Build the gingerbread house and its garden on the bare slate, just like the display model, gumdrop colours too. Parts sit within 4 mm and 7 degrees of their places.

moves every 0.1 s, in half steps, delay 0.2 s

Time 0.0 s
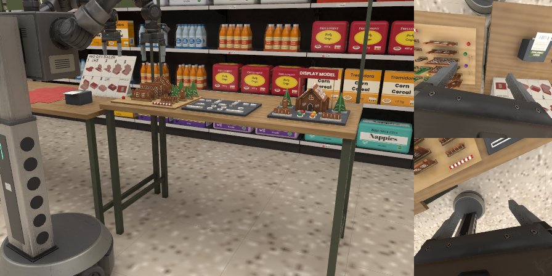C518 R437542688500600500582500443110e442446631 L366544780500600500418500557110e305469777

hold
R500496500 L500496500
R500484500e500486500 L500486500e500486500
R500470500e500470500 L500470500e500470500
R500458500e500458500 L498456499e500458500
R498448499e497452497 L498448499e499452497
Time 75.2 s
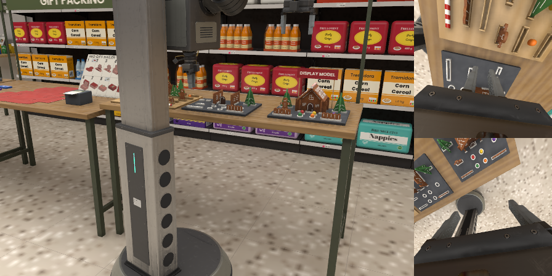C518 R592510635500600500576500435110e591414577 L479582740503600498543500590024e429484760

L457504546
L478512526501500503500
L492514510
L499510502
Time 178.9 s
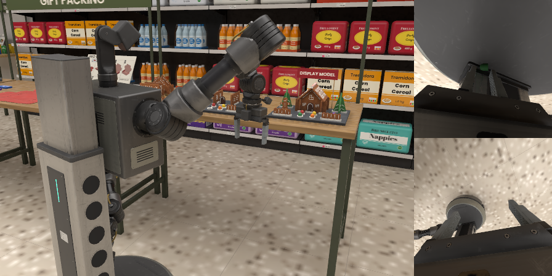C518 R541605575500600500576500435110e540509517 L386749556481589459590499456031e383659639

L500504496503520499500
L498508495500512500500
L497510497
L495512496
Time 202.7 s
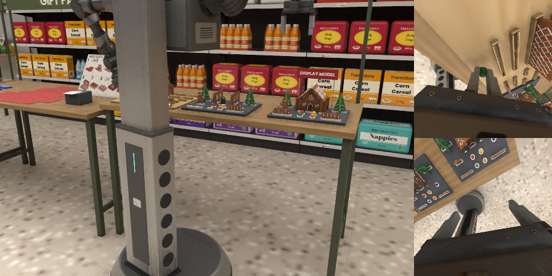C518 R592511635500600500576500435110e591415577 L398597747545589493580463547016e349478728

L504496500464482504500
L504498500464484504500
L503498499464484504500
L504500500465484502500
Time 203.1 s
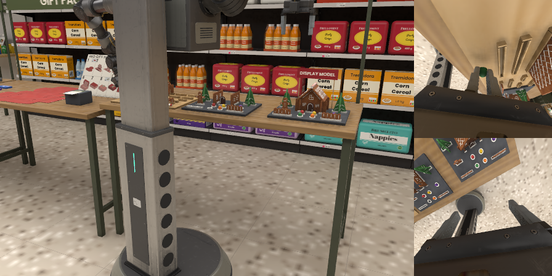C518 R592511635500600500576500435110e591415577 L398597746545586476573479565016e351482730

L503504499469486503500
L503508499480490503500
L501510498489496502500
L501508498
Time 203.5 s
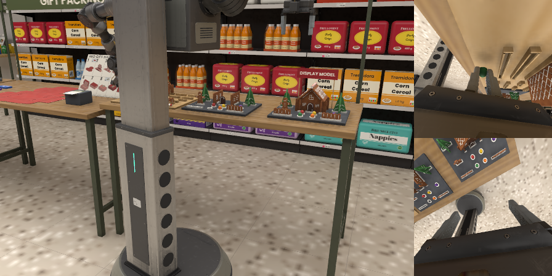C518 R592510635500600500576500435110e591415577 L399597746547580462566497575016e355490732

hold
hold
hold
L500504500498498499500
L499506502
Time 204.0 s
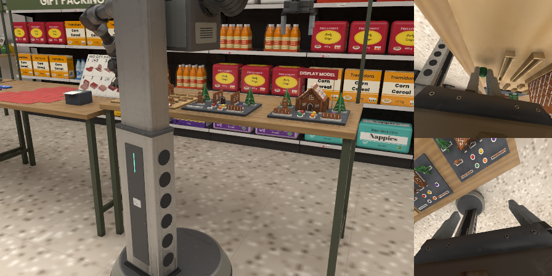C518 R592510635500600500576500435110e591415577 L399598746547579460565500576016e357493733

L499508502
L500508500
L501508498
L500506500
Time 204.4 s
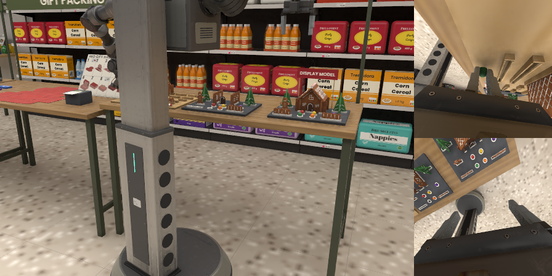C518 R592511635500600500576500435110e591415577 L399600747547578459565501576016e357494734

L499506502
L500506500
L500506500
L500506500
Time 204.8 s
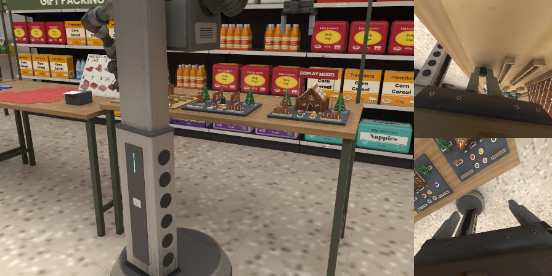C518 R592511635500600500576500435110e591415577 L399601747547578459565501576016e358495734

hold
hold
L500500500
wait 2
L500500500500500500514
hold
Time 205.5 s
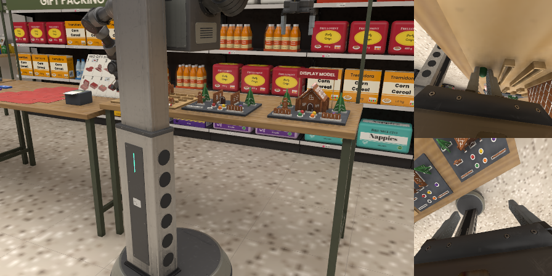C518 R592511635500600500576500435110e591415577 L399602747547578459565501576016e358496734

hold
hold
hold
hold
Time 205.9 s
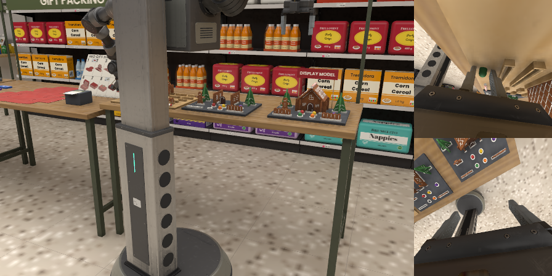C518 R592511635500600500576500435110e591415577 L399602747547578459565501576030e358496734

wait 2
L493488506
L485476512500500500504
L482468515
L484466513502502501500
L490470509507506505500
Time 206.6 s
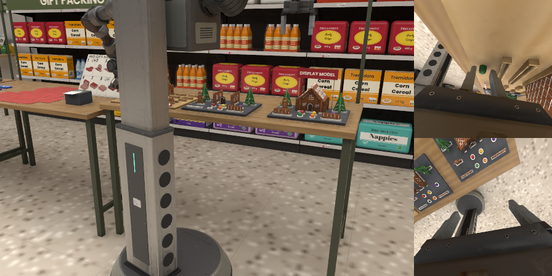C518 R592511635500600500576500435110e591415577 L397599748547578459565501576030e358495734

L501478503513512511500
L506484496519516518500
L508488495522518521500
L508488495524520522500
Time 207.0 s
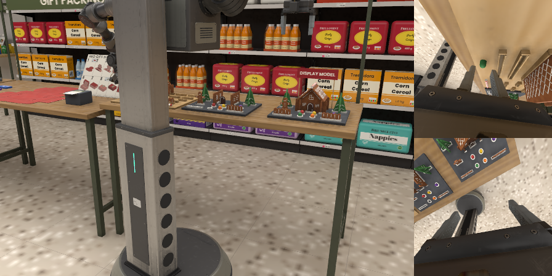C518 R592510635500600500576500435110e591415577 L396594750541583462569499572034e356489733

L508492496524520522500
L505496498521518518500
L505500498518516515500
L503506499513510511500
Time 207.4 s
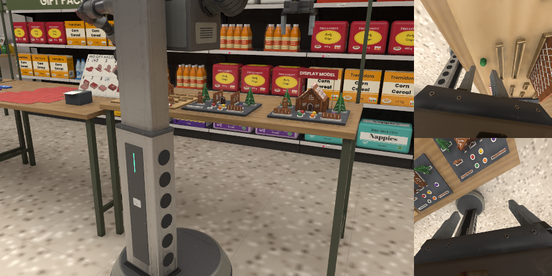C518 R592511635500600500576500435110e591415577 L397592749523594473579499562034e354484732

L501512498
L499510497
hold
hold
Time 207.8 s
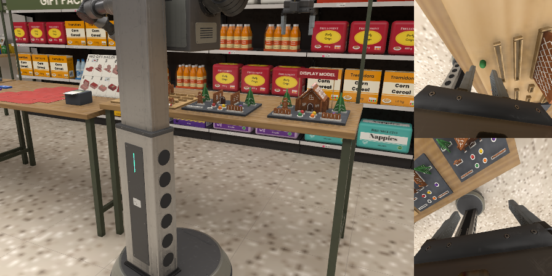C518 R592511635500600500576500435110e591415577 L398593748515597479582500557034e354484732

L500500500
hold
L501506498
L501516496500502500500
L503526492
L503532492
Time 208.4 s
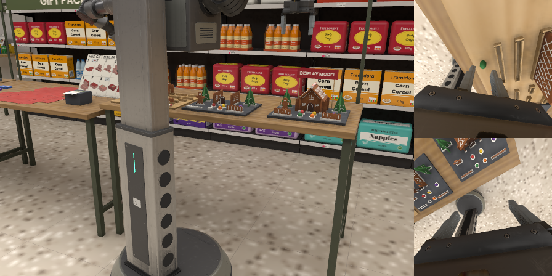C518 R592511635500600500576500435110e591415577 L398594748515597479582500557034e354485732

L503530492
L504524495
L503516497
hold
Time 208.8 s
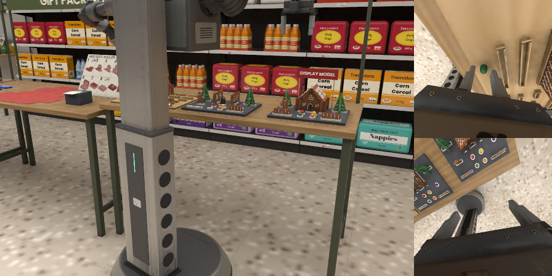C518 R592511635500600500576500435110e591415577 L398600747515596478583500556034e355488733

hold
hold
L500500500502500501477
hold
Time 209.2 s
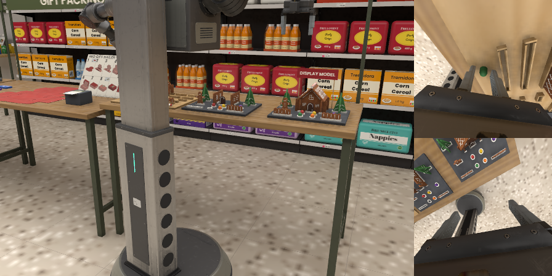C518 R592511635500600500576500435110e591415577 L399602746515596478583500556034e356490733

hold
hold
hold
hold
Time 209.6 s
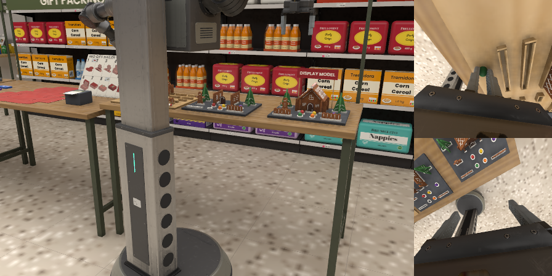C518 R592511635500600500576500435110e591415577 L399602747515597479583500556016e356490733

L500500500498500499494
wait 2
L500486500
L504474500500498500500
L517468494500496500500
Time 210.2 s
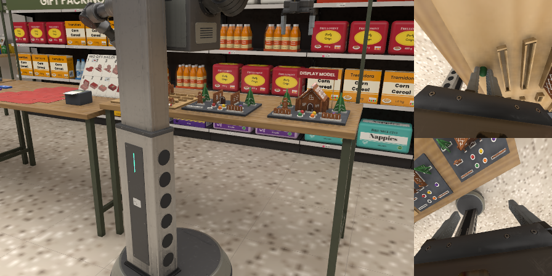C518 R592511635500600500576500435110e591415577 L399602747515596478583500556016e356490733

L536470483499494497500
L566478471497490497500
L589486460495486496500
L603490453494486493500
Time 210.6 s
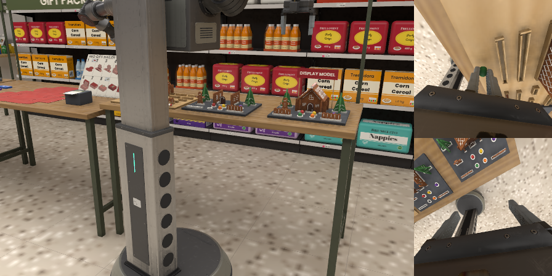C518 R592510635500600500576500435110e591415577 L402596745516596479581499559016e355487733

L606490450494486493500
L603494451494486493500e535538521
L603498453496486494500
L604500455496486494500
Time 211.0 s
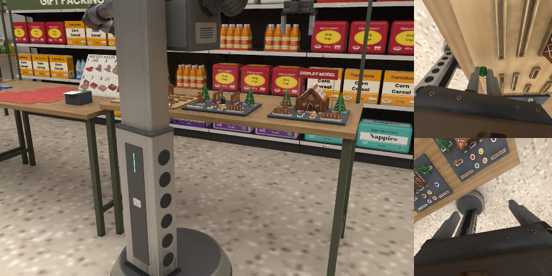C518 R592511635500600500576500435110e591415577 L422594736522595477575499566016e359493736

L607502454496486494500
L608502455494486493500
L605502453496486494500
L603500451496486494500
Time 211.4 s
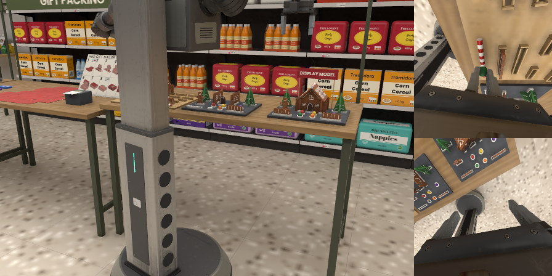C518 R592510635500600500576500435110e591415577 L444594726528593477567498574016e369503740

L602498450496486494500e575552515
L601496452496486494500e580548515
L603496453496486494500
L605500452496486494500
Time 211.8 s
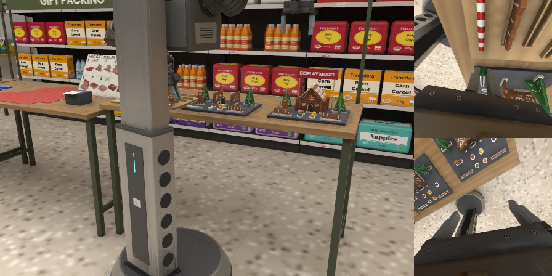C518 R592510635500600500576500435110e591414577 L466594716534591477559499580016e384516744

L605504453496486494500
L601504456496486494500
L593504462496488494500
L571506469498490495500
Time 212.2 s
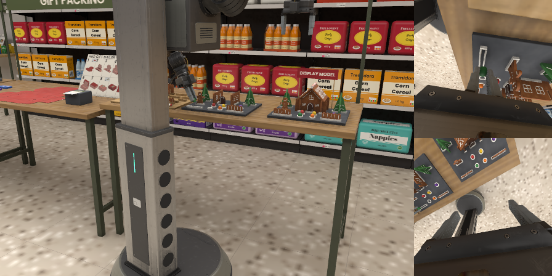C518 R592511635500600500576500435110e591415577 L487594706540589477551499586016e402526744

L551510476498492495500
L528512487499494497500
L510514495
L501510498
